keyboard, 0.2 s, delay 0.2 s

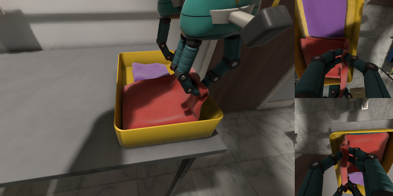R 97 134 188, 11 99 8, -98 12 -13, 4, tips 0 -11 143, 12 10 145, -12 10 145. L 78 136 321, 12 99 1, 98 -12 14, 2, tips 0 9 143, 12 -9 146, -12 -11 146. Base. Head -8 42. Camera 1041, 0 67 74, 100 0 0

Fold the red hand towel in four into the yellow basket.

R> a14 f3 s2 j2 x4 L> a13 f3 s2 j2 x2
